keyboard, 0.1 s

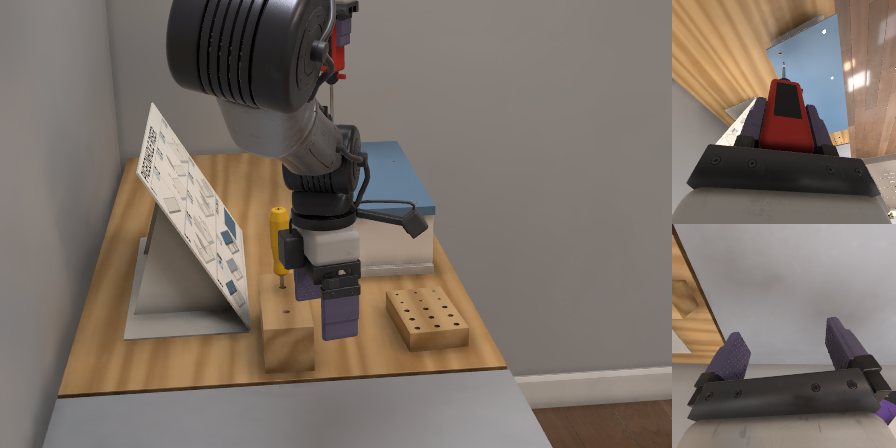R -18 480 1000, 0 100 0, 31 0 -95, 94. L -14 350 1928, 0 100 0, 88 0 -48, 42. Base. Camera 1477, 0 36 93, 100 1 0

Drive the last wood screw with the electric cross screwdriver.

L> a1 f1 w2 x10
